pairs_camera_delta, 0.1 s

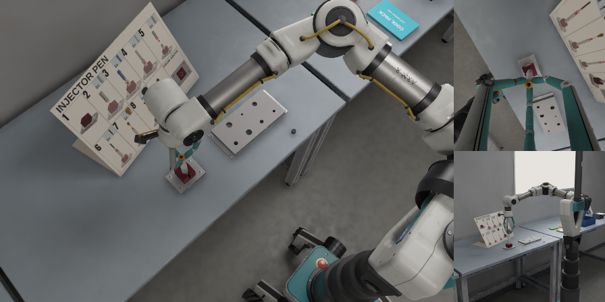R -123 16 1148, 0 40 91, 16 -90 40, 13, tips 0 -14 199, 11 6 199, -11 7 199. Base. Camera 1208, 0 -40 -92

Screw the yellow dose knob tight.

position x=+1 y=-1 z=-1 rotation rx=-0.1 ry=-3.4 rz=-7.6 grip=+1 thumb thumb_x=+0 thumb_y=-1 thumb_z=+0 index index_x=+1 index_y=+0 index_z=+0 middle middle_x=-1 middle_y=+1 middle_z=+0 | base forward=+0 left=+0 turn_left=+0.0
